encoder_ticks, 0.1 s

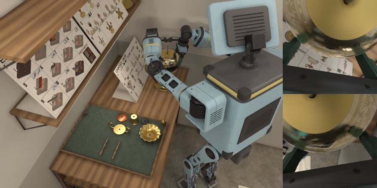R joints 78 11 -59 77 65 -102 -6, 524 -37 252, 7 13 -99, 88 -47 0, 110. L joints 88 7 -62 44 73 -99 -84, 593 95 252, -7 -14 -99, -89 46 0, 110. Torso joints 517. Base. Camera -439 818 1274, 58 -34 -74, -51 -86 -1
2937,2177,1377,2928,2785,892,1980,110,3045,2123,1338,2545,2875,916,1098,110,517,0,0,2048

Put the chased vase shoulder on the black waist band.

2929,2174,1377,2928,2778,911,1984,110,3037,2118,1341,2550,2883,921,1097,109,517,0,0,2048
